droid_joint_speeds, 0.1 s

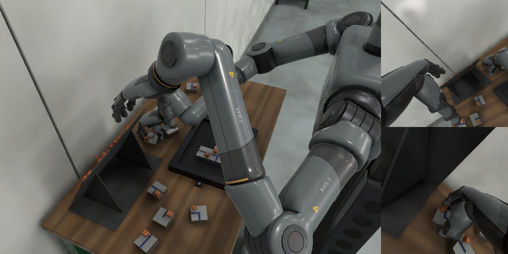R joints 67 6 -77 61 31 -66 79, 648 136 25, 0 0 -100, 100 2 0, 41, tips 17 18 123, 26 76 124, 6 76 124, -13 40 64. L joints 21 75 16 126 75 -99 37, 493 353 375, 0 0 -100, -100 0 0, 96, tips 17 13 122, 29 -106 123, 6 -107 125, -18 -107 121. Torso joints 688. Base. Camera 194 770 836, 30 -65 -70, -91 -41 -1

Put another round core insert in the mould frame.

[0.00, 0.00, 0.00, 0.00, 0.00, 0.00, 0.00, 0.73, 0.000, 0.000, 0.000, 0.000, 0.000, 0.000, 0.000, 0.000, 0.000, 0.000, 0.000, 0.000, 0.00, 0.00, 0.00, 0.00, 0.00, 0.00, 0.00, 0.00, 0.000, 0.000, 0.000, 0.000, 0.000, 0.000, 0.000, 0.000, 0.000, 0.000, 0.000, 0.000, 0.000, 0.000, 0.000, 0.00]
